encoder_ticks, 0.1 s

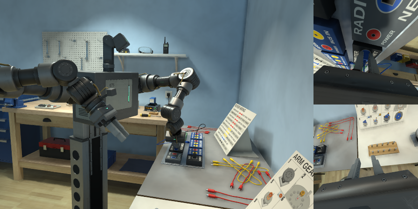R joints 139 80 -122 137 -57 -7 -57, 471 -365 279, 64 30 -71, 42 -91 0, 32. L joints 103 -2 -135 111 -73 18 -57, 388 217 49, -20 55 -81, -94 -35 -1, 15. Torso joints 729. Base. Camera 947 -925 513, -52 84 -16, 85 53 3
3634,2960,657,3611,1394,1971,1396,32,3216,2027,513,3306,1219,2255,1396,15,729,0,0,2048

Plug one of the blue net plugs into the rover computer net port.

3633,2960,657,3611,1395,1971,1395,32,3215,2029,515,3306,1223,2254,1394,30,729,0,0,2048
